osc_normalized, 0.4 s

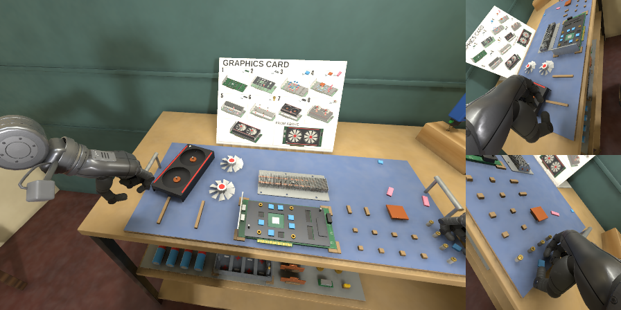R 439 -461 11, 0 0 -100, 89 45 0, 11, tips 18 29 106, 18 65 108, 6 43 74, -10 41 66, -21 39 60. L 405 287 123, 0 0 -100, -64 77 0, 10, tips 17 -29 107, 18 -65 108, 7 -43 74, -10 -40 66, -22 -39 60. Base. Camera 145 12 516, 73 12 -68, 14 -99 -2

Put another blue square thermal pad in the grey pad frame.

[0.000, -0.001, -0.023, 0.000, 0.000, 0.000, 0.77, 0.001, -0.006, 0.000, 0.000, 0.000, 0.000, 0.000, 0.000, 0.000, 0.000, 0.000, 0.000, 0.000, 0.000, 0.000, 0.000, 0.000, 0.000, 0.000, 0.000, 0.000, 0.80, 0.000, 0.000, 0.000, 0.000, 0.000, 0.000, 0.000, 0.000, 0.000, 0.000, 0.000, 0.000, 0.000, 0.000, 0.000, 0.000, 0.000, 0.000]
